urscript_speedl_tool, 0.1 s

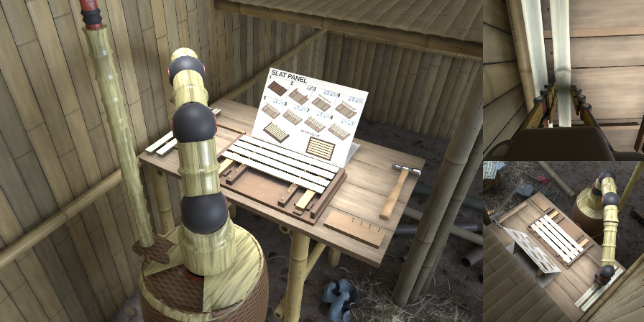R -237 897 1430, 0 100 -1, 84 0 -54, 31. Base. Camera 1713, -1 61 80, 100 2 0

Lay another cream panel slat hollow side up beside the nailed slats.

speedl(in_tool([-0.014, -0.003, -0.090, 0.00, 0.00, 0.00]), a=5)
rq_move(255)
set_base([0.000, 0.000, 0.00])
